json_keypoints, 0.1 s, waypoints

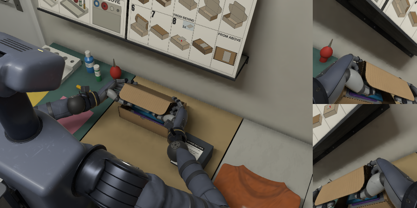R 551 -69 128, 37 89 -27, 93 -34 15, 58, tips 15 -3 124, 15 97 126, 6 44 74, -10 40 66, -21 39 59. L 549 78 128, 37 -89 -27, -93 -34 -15, 58, tips 15 3 124, 15 -96 125, 6 -43 74, -10 -40 66, -21 -39 59. Base. Camera -189 -482 1135, 56 34 -76, 50 -87 -2
{"right": {"points": [507.5, -176.0, 161.0, 514.8, -56.1, 122.2, 587.9, -82.5, 133.8], "thumb": [15.2, -3.1, 124.4], "index": [15.1, 97.0, 125.7], "middle": [5.6, 43.9, 74.1], "ring": [-9.9, 40.4, 66.0], "little": [-21.3, 39.2, 59.2]}, "left": {"points": [504.2, 184.5, 160.4, 513.0, 64.5, 122.2, 585.2, 91.4, 134.1], "thumb": [14.8, 3.2, 124.2], "index": [15.1, -96.0, 125.3], "middle": [6.2, -43.4, 74.2], "ring": [-9.6, -40.2, 66.4], "little": [-21.2, -39.4, 59.3]}, "base": [0.0, 0.0, 0.000]}

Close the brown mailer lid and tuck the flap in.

{"right": {"points": [512.2, -180.8, 161.0, 514.0, -60.8, 122.3, 587.2, -83.2, 133.7], "thumb": [15.3, -2.2, 124.4], "index": [14.3, 95.1, 125.2], "middle": [6.5, 43.4, 75.2], "ring": [-10.0, 40.6, 66.0], "little": [-21.0, 39.2, 59.2]}, "left": {"points": [505.1, 187.3, 158.4, 514.2, 67.4, 120.6, 585.5, 93.9, 131.8], "thumb": [15.0, 2.4, 124.3], "index": [13.5, -94.9, 126.1], "middle": [6.2, -44.1, 74.2], "ring": [-9.5, -40.1, 66.3], "little": [-21.0, -39.4, 59.4]}, "base": [0.0, 0.0, 0.001]}
